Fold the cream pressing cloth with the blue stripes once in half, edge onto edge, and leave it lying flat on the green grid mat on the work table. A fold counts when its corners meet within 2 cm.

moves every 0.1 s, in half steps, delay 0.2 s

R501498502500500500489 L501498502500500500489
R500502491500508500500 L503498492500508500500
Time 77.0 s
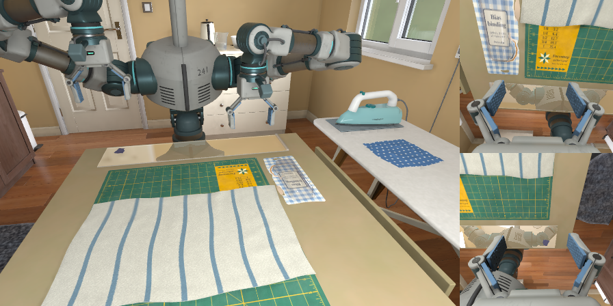C529 R424548403499600500402499481096e349509426 L513570416500600501402500480096e582528456

R501510473499522498480 L506500480499522498479
R502516457499536498500 L509502467499536498500
R502522448499542498485 L512504459498542496486
R502524444496544497500 L514504454496546497500
R503526441496548497485e516502486 L513506452496548497485
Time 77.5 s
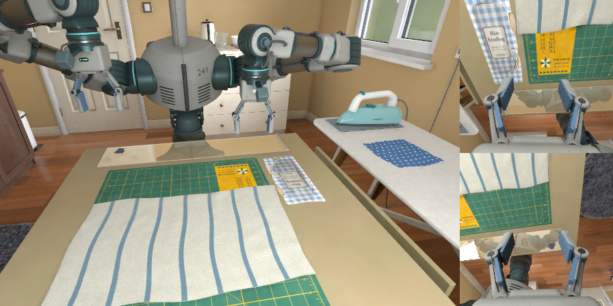C529 R424551396500600500400500500071e350510425 L514571411500600501400500499072e581529454

R502532439496552497500 L514506449496552497500
R503534437496554497485 L515508448496554497485e486512480
R502538435496556497500 L516508446496556497500e483508479
R502540435496556497500 L516508444496556495500e483508479
R503542437496556495500 L516510444496556495500
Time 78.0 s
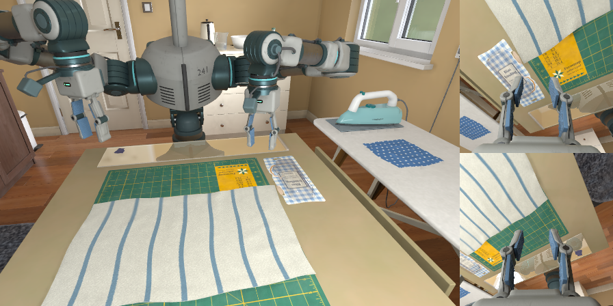C529 R425560379502600498411503545040e354512421 L518574397502600498411502545040e578533450

R502544439496556495500 L516512446496556495500
R502544444496554497500 L515512448496554497500
R502546448496552497500 L514512449496552497500
R505546454496550497500e527514478 L513510452496548497500
R503544459496546497500e528512480 L513512456496546497500e483508484
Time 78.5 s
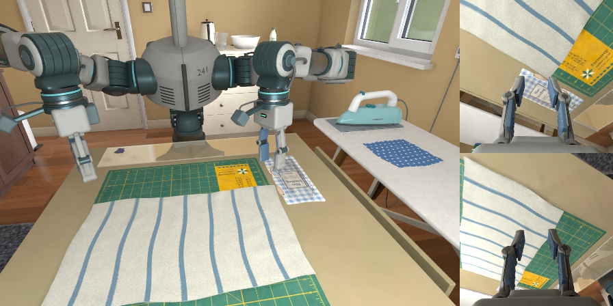C529 R426572362502600495445506583040e360516415 L522578381502600495445505583040e574536445

R503540463496542497500 L511512462496542497500
R502536471496538497500 L509510467496538497500
R500524482497526499500 L506508480496526497500
R501510493 L503502492
R501498502497502499500 L500496500497502499500
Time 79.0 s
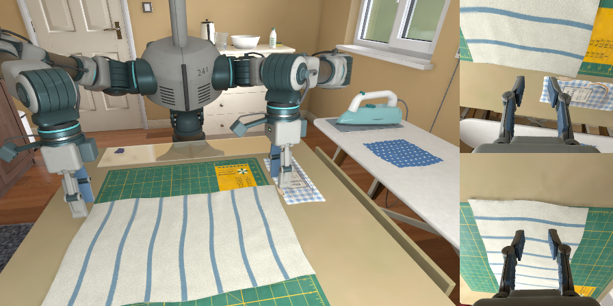C529 R426584351501600492481508598040e365519410 L525582370501600493481508598040e570538441

hold
hold
R499514494504500500500 L498518492503500501500
R496542482509500500500 L496552473508500503500
R495560476510500502500 L495572462510500502500
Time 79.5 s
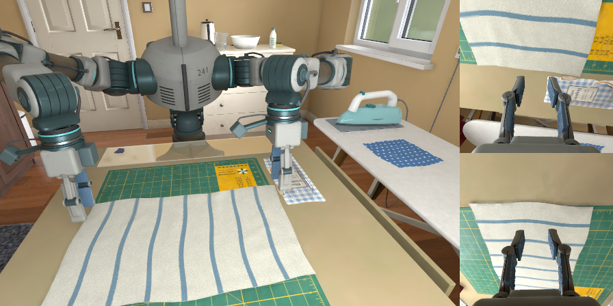C529 R426585351502600491484509598040e366520410 L525583369502600491484509598040e570539440

R495560476510500502500 L495570462510500502500
R497546484507500501500 L497556475505500502500
R499536494 L497544488503500501500
R500524500 L499530498
R499512503 L501514502
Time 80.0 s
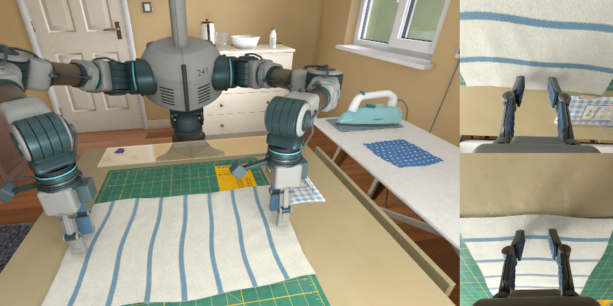C529 R425600345500600500484500599040e371528404 L524600361499600500484500599040e563547433

R499508503 L501508502
hold
R498506501
hold
hold
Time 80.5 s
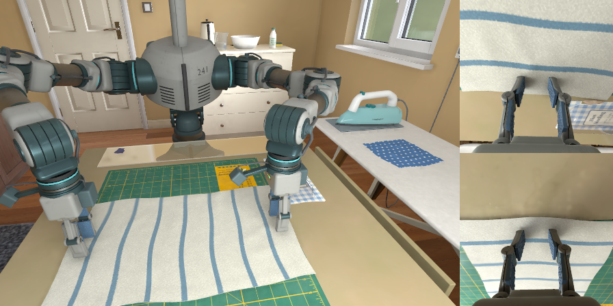C529 R425602345500600500484500599040e372530403 L524603361499600500484500599040e561549433

R499506503500500500490 L501506502499500498490
R499504503
R499504503500500500490 L499504503498500501490
R499504503500500500490 L501504502498500501490
R499504503500500500490 L501504502500500500490
R499504503500500500490 L501504502500500500490
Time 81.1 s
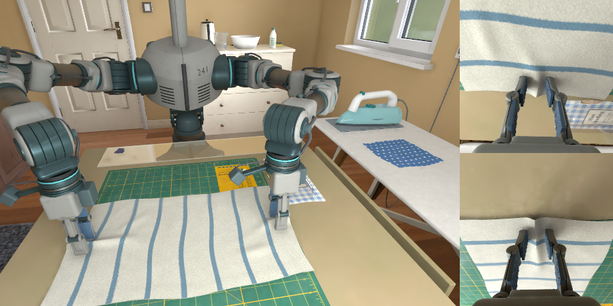C529 R425601345500600500484500599029e372530404 L523602361500600500484500599031e562549433

R497504504500500500490 L500502504498500501490
R498502505500500500494 L500502504498500501493
R498502505500500500495 L500502504500500500494
hold
hold
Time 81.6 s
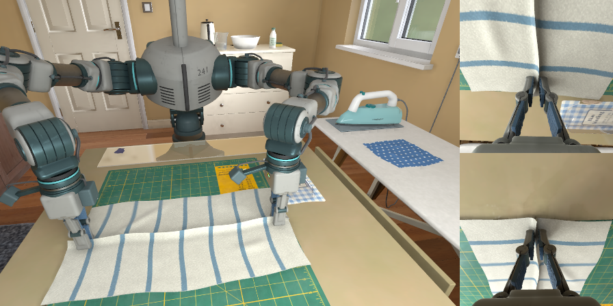C529 R425601346500600500484500599005e371530404 L523602362499600500484500599006e562549433

R500482504496500500500 L500482504496498500500
R500460504493500499500 L500462504492498497500
R500438504490500498500 L501438506489500496500
R499428507488500499500 L499426507488500499500
R499420507488500497500 L499422507487500500500
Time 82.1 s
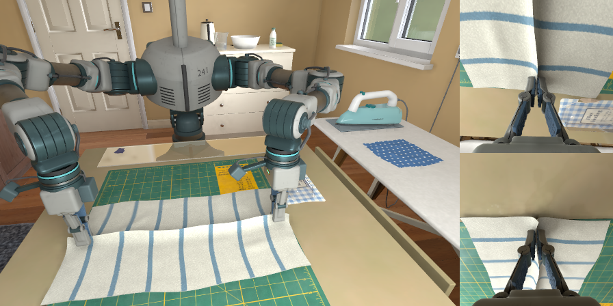C529 R425598346501600497483503599002e369528405 L523599362501600497483503599003e564547434

R499416507486500498500 L500420509486500498500e507462510
R499420507487500500500 L498422510488500497500
R499426507488500499500e495468518 L498424510488500499500
R499438507490500498500 L501438506490500498500
R499450507493500499500 L501452506493500499500
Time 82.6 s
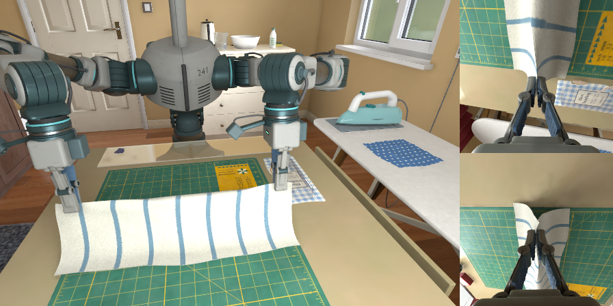C529 R425578347502599485484515597002e364519411 L523579363503599485484515597003e567538438

R500472504 L500474504
hold
L500498500
hold
hold
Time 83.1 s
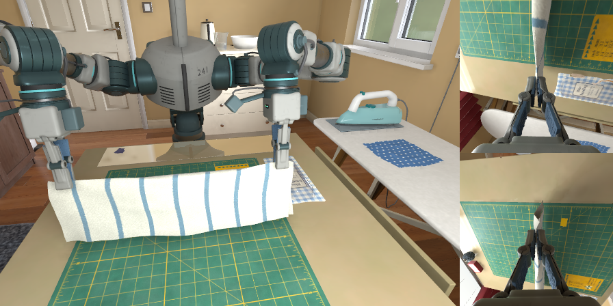C529 R424568348503598480484520597002e363514414 L523569364503598479484521596003e568534439

hold
R500496504 L500496504
R501494506 L501496506
hold
hold
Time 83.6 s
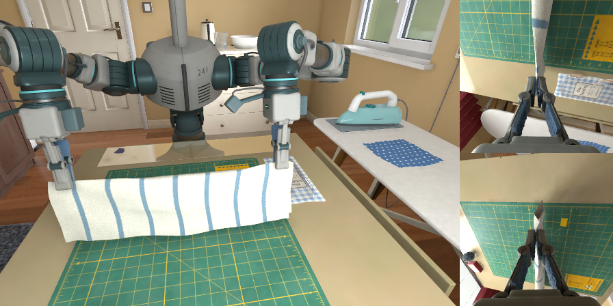C529 R424568348503598480484520597002e363514414 L523568364503598480484521596003e567533439

hold
hold
R498502519495502498500 L496502520495500498500
R496508537490502498500 L494508538492500497500
R492516553488500499500 L492516553490500498500
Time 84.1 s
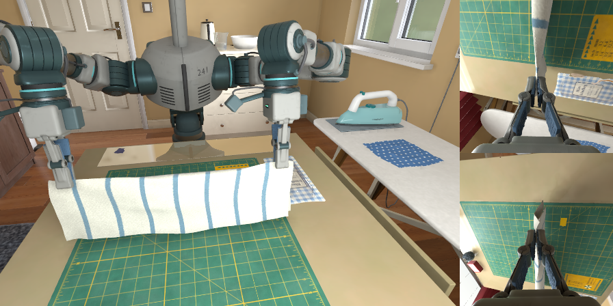C529 R424567349503598480484520597002e363514414 L523568365503598480484521596003e568533439

R490526558488500499500 L490526558490500498500
R490540558488500499500 L491542560488500499500
R490552558488500497500e463516520 L491554560488502499500e535526532
R492558557488500497500 L492562559488502499500e530524530
R490560558486500498500 L490562558486500498500e529530528
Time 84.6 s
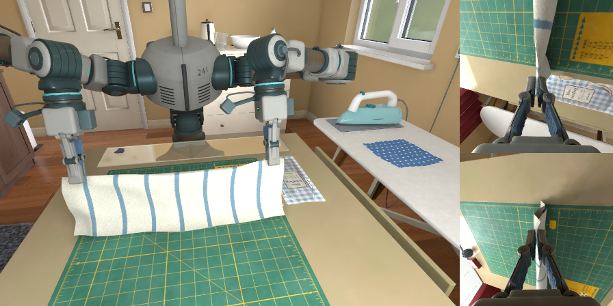C529 R422574361505595470485531594002e351516420 L521575377506595470484531594003e577538447

R491562560486500498500 L491562560486500498500
R491558560486500498500e469548506 L491558560488500499500
R490546558488500497500e472548507 L490548558488500499500
R491540555490500498500 L489540556488500499500
R492532548491500500500 L492532548490500498500
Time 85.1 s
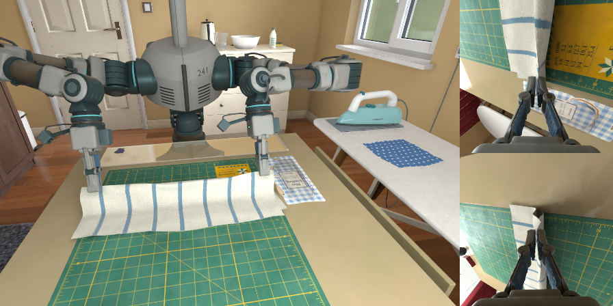C529 R420591377507590457485544589002e342524425 L519591393508590457485543589003e585545455

R496522537493500499500 L496524537495502498500
R498510523 L497510521
L500502509500500500500
hold
hold
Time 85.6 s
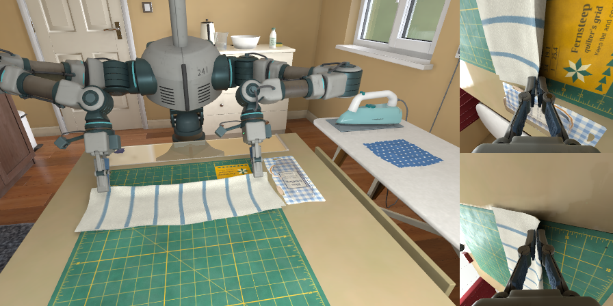C529 R418599388509586450486550585002e337531427 L517599404509586450486550585003e587550459

hold
hold
R501492502498500501520 L499492503500500500519
R499486503498500501540 L499486503500500500540
R499482507501500502539 L499482507501500502539
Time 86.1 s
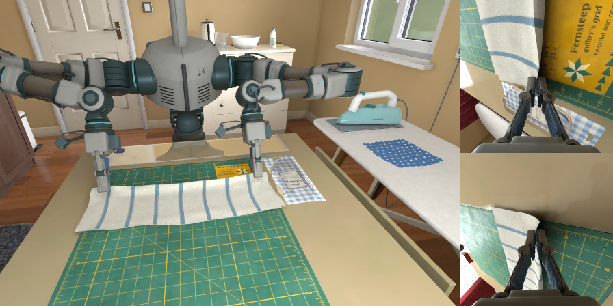C529 R418599388509587451486550585002e337531427 L517600404509587451486550585003e587550459

R498480514505500502532 L500480513505500502531
R497478521512500503500 L499478521512500501500
R497474526520500504509 L495474527519500502510
R497462530526500503500 L493462532527500505500
R495448536531500505520e506468508 L494448534531500505521
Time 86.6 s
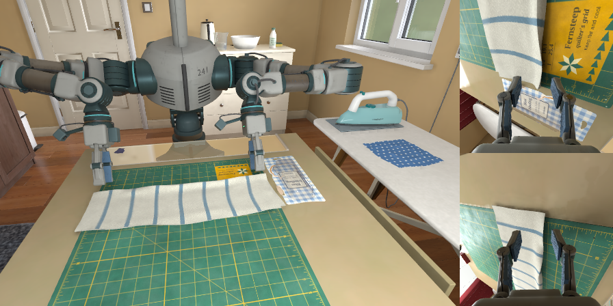C529 R418594391507589456485545588053e337529428 L516595407508589456485545588052e587548459

R495432536533500504500e511464508 L495432536531500505500
R497418535533500504529e512462507 L496420533531498505529
R498412532531500505500e516466501 L494414529531498505500
R497416526529500506500e517482490 L494416525529500506500
R497430521525500506500 L497428521526500503500
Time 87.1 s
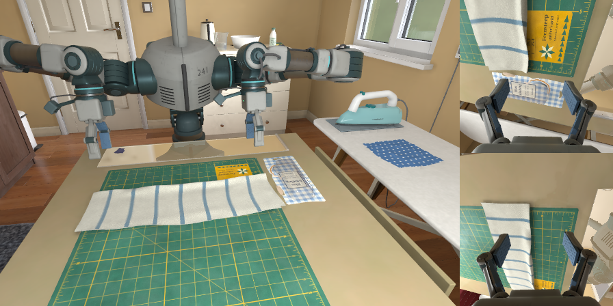C529 R416578400503598482484518597092e337521432 L515579415503598482484518597093e586539458

R499448516520500504500 L498446514521500503500
R500470509512500503500 L499470507
hold
hold
hold
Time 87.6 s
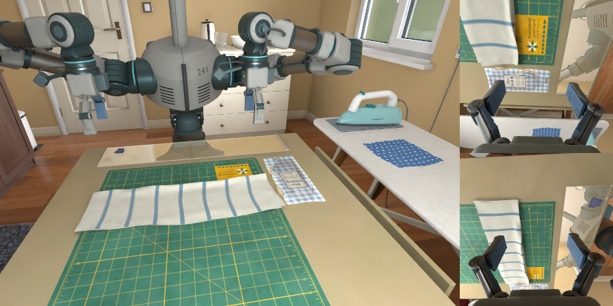C529 R416564403500600500484500599096e340517430 L514565419500600499484501599096e582531456

hold
R501496502
hold
hold
hold
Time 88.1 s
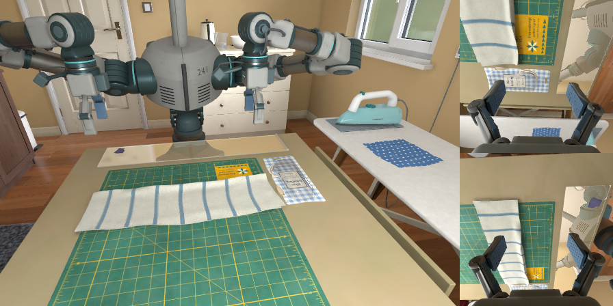C529 R416564403500600500484500599096e341517430 L514565419500600499484501599096e582531456

hold
hold
hold
hold
hold
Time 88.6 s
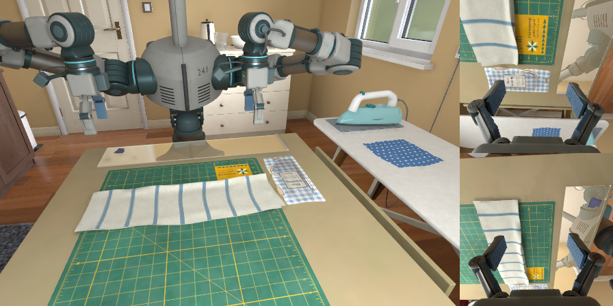C529 R416564403500600500484500599096e341517430 L514565419500600499484501599096e582531456

done
